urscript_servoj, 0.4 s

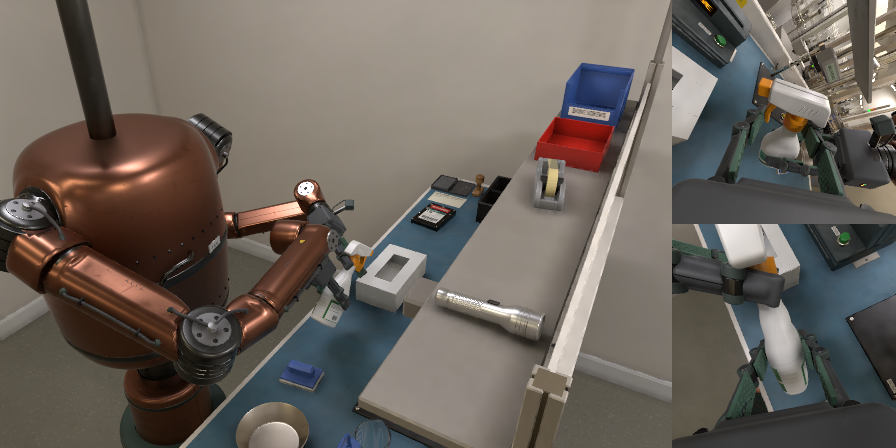R joints 71 7 -72 92 -123 68 18, 357 278 995, 14 45 -88, 98 -20 5, 49. L joints -28 11 35 121 -90 68 -19, 367 352 1053, 81 -49 -31, -15 -69 71, 61. Torso joints 532. Camera 917 -644 1864, -44 73 -52, 86 51 -1
servoj([1.2354, 0.1171, -1.2630, 1.6091, -2.1521, 1.1824, 0.3174]) # right
rq_move(164) # right
servoj([-0.4813, 0.1944, 0.6079, 2.1167, -1.5688, 1.1940, -0.3257]) # left
rq_move(142) # left
set_torso([0.532])

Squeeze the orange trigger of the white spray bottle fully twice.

servoj([1.2390, 0.1143, -1.2622, 1.6074, -2.1478, 1.1863, 0.3141]) # right
rq_move(181) # right
servoj([-0.4816, 0.1924, 0.6054, 2.1177, -1.5695, 1.1939, -0.3315]) # left
rq_move(186) # left
